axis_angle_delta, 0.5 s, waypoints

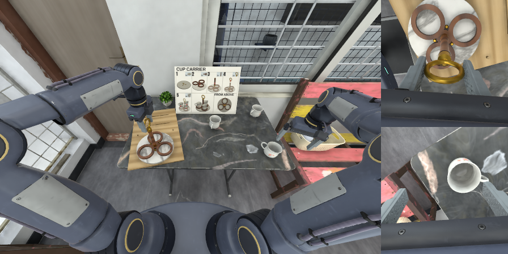R 372 -454 437, 0 0 -100, 42 91 0, 110. L 435 191 484, 0 0 -100, 98 -22 0, 53. Base. Head 0 48. Camera 51 0 897, 67 0 -75, 0 -100 0

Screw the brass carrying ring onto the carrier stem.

left position: 0.0 0.0 0.0; rotation: 0.05 0.64 -0.77 0.2; gripper: 6.5
base: 0.0 0.0 0.0
head: 0.1 0.0
